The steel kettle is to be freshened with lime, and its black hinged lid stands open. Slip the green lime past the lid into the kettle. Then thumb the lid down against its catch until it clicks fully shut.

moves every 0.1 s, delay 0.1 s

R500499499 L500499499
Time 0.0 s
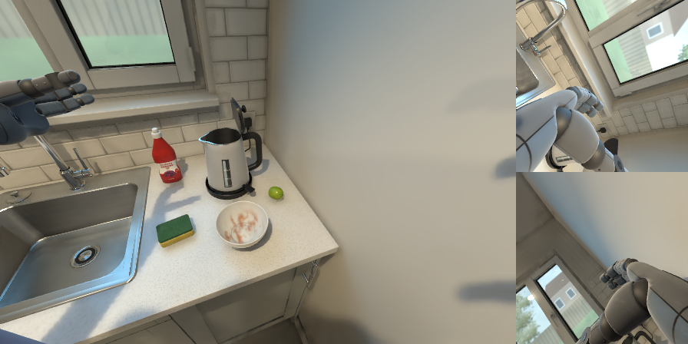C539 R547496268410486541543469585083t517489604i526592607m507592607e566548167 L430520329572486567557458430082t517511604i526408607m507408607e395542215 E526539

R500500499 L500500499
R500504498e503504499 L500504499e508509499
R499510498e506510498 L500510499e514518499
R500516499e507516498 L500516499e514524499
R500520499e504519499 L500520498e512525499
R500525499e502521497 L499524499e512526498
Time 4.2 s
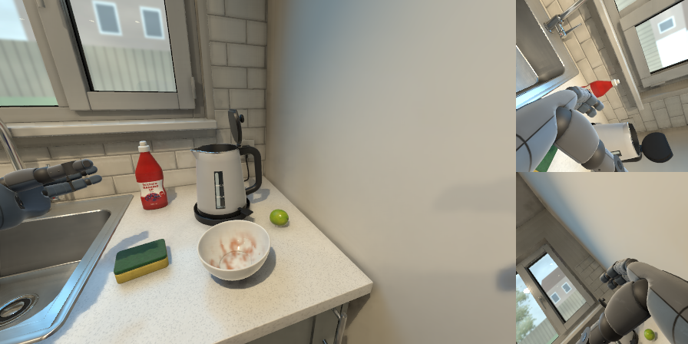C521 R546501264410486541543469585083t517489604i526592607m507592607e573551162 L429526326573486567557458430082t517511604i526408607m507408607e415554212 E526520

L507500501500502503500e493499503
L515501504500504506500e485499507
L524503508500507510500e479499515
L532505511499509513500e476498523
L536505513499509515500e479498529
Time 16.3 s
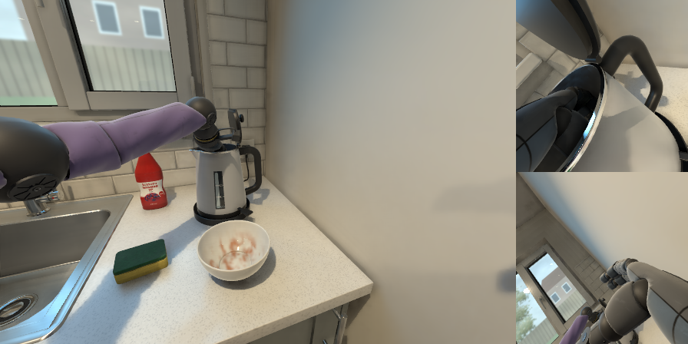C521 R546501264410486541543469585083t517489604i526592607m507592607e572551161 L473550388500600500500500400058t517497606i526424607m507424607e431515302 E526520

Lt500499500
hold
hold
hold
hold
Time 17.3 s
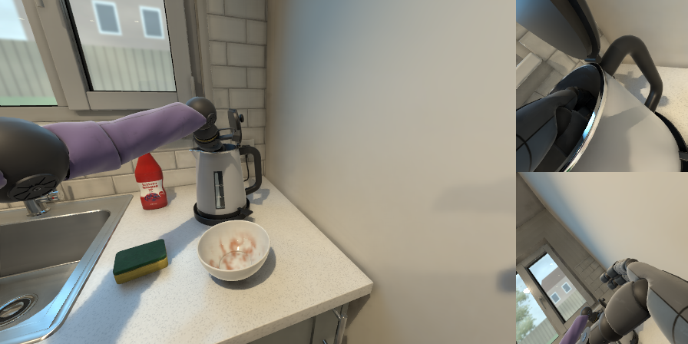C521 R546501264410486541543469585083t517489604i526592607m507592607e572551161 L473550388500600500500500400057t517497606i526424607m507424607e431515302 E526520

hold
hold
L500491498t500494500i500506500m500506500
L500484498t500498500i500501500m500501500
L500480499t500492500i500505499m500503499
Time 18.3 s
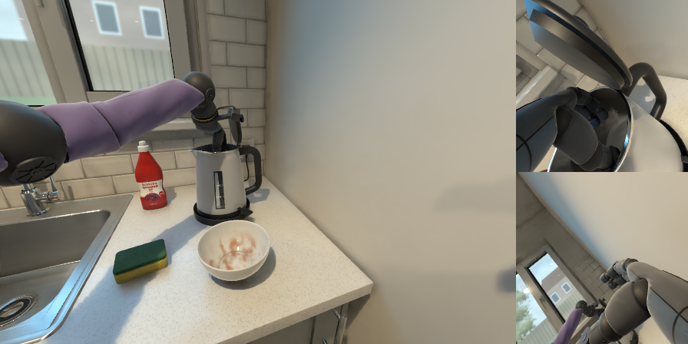C521 R546501264410486541543469585083t517489604i526592607m507592607e572551161 L473534388500600500500500400039t517488606i526433607m507433607e430509304 E526520

L488461499t500495499i500505499m500502499
L485461496501500499500t500498500i500501500m500501500
L491464496505502499500t500494499i500505499m500503499
L500467497510504499500t500501500i500499500m500499500
L507470498514505499500
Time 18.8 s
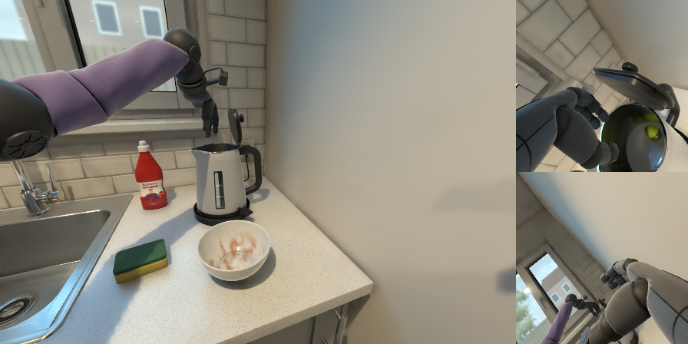C521 R546501264410486541543469585083t517489604i526592607m507592607e573551161 L469514388502599511496511401031t517483605i526436606m507436606e425504306 E526520

L512471499517505498500
L514472499518506498500
L514471499518506498500
L515473500518506498500
L517475501518506498500
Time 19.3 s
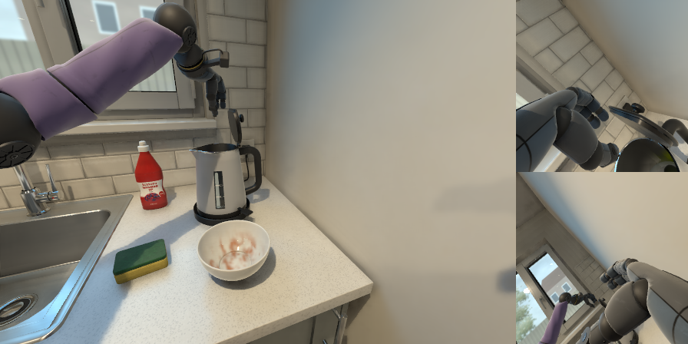C521 R546501264410486541543469585083t517489604i526592607m507592607e573551161 L477499389509590542487543410035t517485605i526434606m507434606e422507305 E526520

L523480502517506498500e503502499
L528486503517506498500
L528492504515505498500
L525499504512504499500
L519509503508503499500
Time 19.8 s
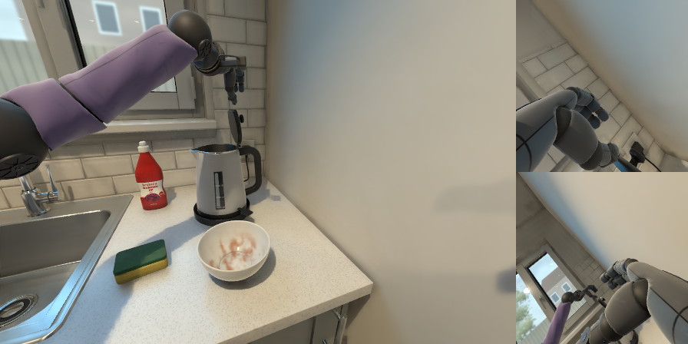C521 R546502264410486541543469585083t517489604i526592607m507592607e572551161 L490494391516577562482564425035t517485605i526434606m507434606e426510304 E526520

L510518501505502499500
L496518497
L483513494501500500500
L470511490
L462515487
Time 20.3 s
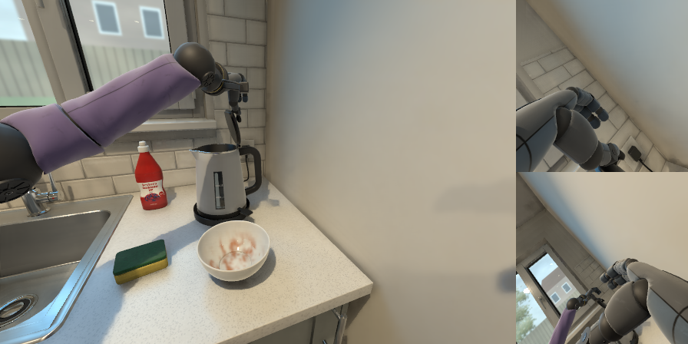C521 R546502264410486541543469585083t517489604i526592607m507592607e572551161 L486503390517574565481567428035t517485605i526434606m507434606e420517300 E526520

L462521487
L468525489
L477526492
L485524494e484508489
L492520496
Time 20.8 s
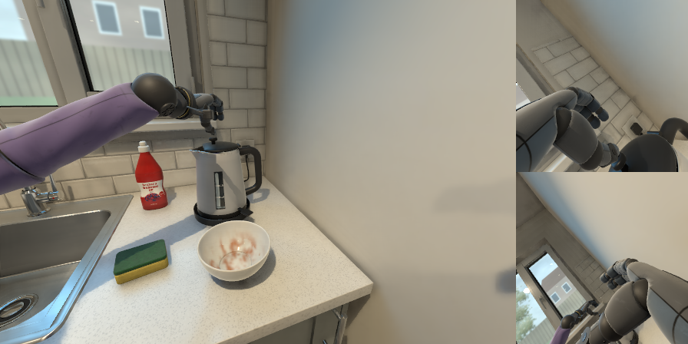C521 R546501264410486541543469585083t517489604i526592607m507592607e573551161 L471516386518574565481567428035t517485605i526434606m507434606e405523292 E526520

L496517497
L499513498
L500509499
L500505499
R500500499
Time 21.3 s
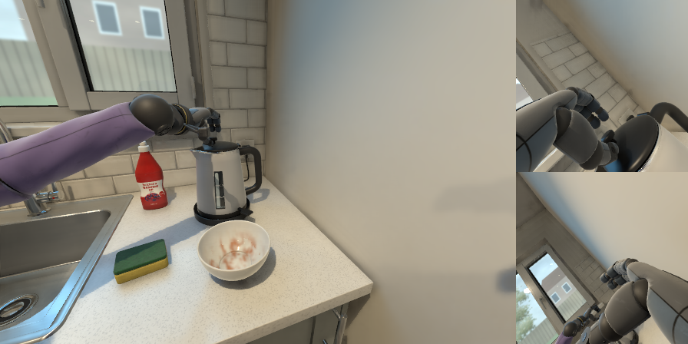C521 R546501264410486541543469585083t517489604i526592607m507592607e573551161 L470522385518574565481567428032t517482605i526434606m507434606e404525291 E526520

Lt499504501
L500503500
L499502500t499512501i500494500m500494500
L499494498t500527499i500482500m500482500
L498483495t500538495i500475500m500478500
L496470486t501537492m500482500
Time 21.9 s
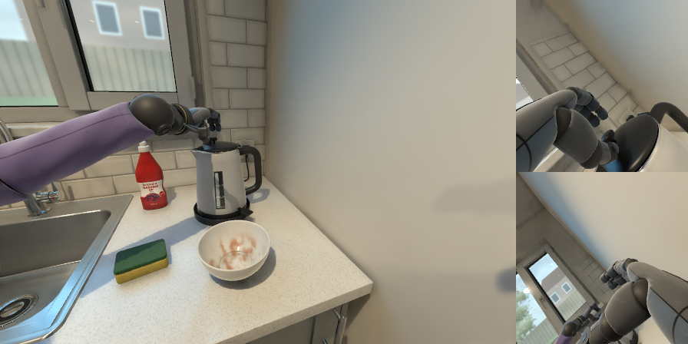C521 R546502264410486541543469585083t517489604i526592607m507592607e572551161 L470520385518574565481567428054t517493606i526423607m507423607e403524291 E526520

L495461476t501524491i500489500m500489500
L492462465t500501500e480488498
L491470458t500491504e477490494
L491477459e478492492
L492482464t500494503
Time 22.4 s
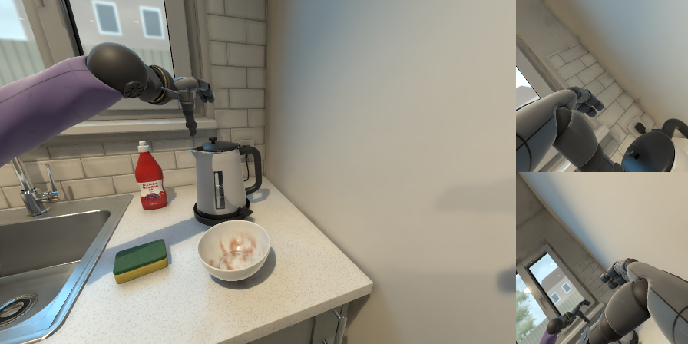C521 R546502264410486541543469585083t517489604i526592607m507592607e572551161 L465503367517574565481567428082t517514603i526408607m507408607e393519289 E526520

L494488473
L496492482
L498495490
hold
hold
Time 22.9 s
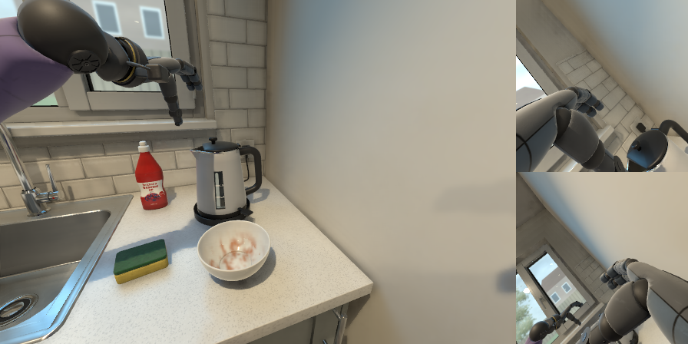C521 R546502264410486541543469585083t517489604i526592607m507592607e572551161 L463499359517574565481567428082t517511604i526408607m507408607e389518287 E526520

hold
hold
hold
hold
hold
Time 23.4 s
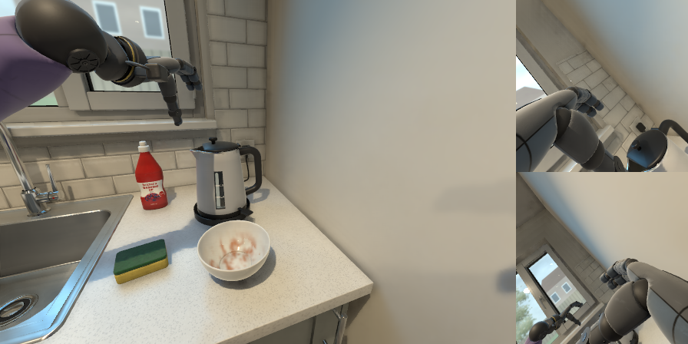C521 R546502264410486541543469585083t517489604i526592607m507592607e572551161 L463499359517574565481567428082t517511604i526408607m507408607e389518287 E526520

hold
hold
hold
hold
hold
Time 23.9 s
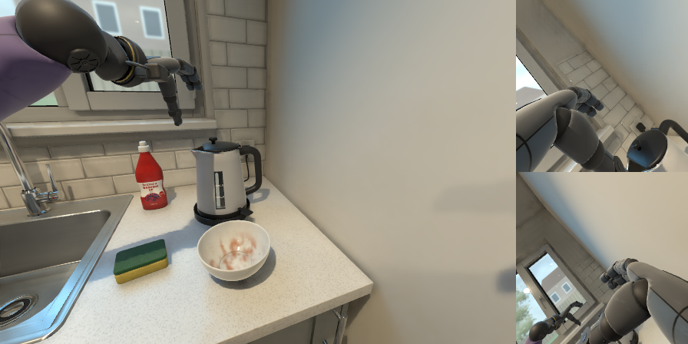C521 R546502264410486541543469585083t517489604i526592607m507592607e572551161 L463499359517574565481567428082t517511604i526408607m507408607e389518287 E526520

done
